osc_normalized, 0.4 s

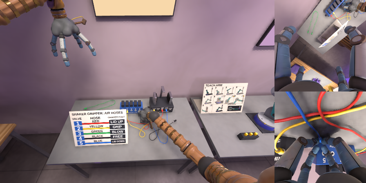R 766 -79 30, 61 23 -76, 24 85 46, 16, tips 0 -18 179, 18 0 179, 0 17 179, -18 0 179. L 765 336 657, 0 0 -100, 0 -100 0, 195, tips 0 110 179, 110 0 179, 0 -110 179, -110 0 179. Base. Camera 120 -1 963, 72 -3 -70, -4 -100 0

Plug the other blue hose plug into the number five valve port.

[-0.054, 0.048, -0.002, -0.007, 0.022, 0.187, 0.83, 0.000, 0.000, 0.000, 0.000, 0.000, 0.000, 0.000, 0.000, 0.000, 0.000, 0.000, 0.000, 0.000, 0.000, 0.000, 0.000, 0.000, 0.000, -1.00, 0.000, 0.000, 0.000, 0.000, 0.000, 0.000, 0.000, 0.000, 0.000, 0.000, 0.000, 0.000, 0.000, 0.000, 0.000]
